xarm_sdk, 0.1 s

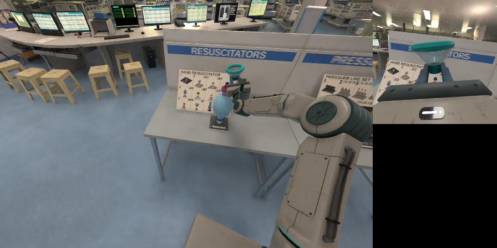R 792 258 359, 91 39 16, 36 -91 21, 28. Base. Camera -1 184 736, 65 30 -70, 42 -91 0
arm.set_servo_cartesian([792.4, 258.4, 358.8, 53.4, -74.9, 149.0])
arm.set_gripper_position(219)
base.move(0.0, 0.0, 0.0)

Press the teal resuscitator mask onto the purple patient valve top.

arm.set_servo_cartesian([795.9, 284.6, 351.3, 11.7, -79.5, 190.1])
arm.set_gripper_position(124)
base.move(0.1, 0.0, 0.0)
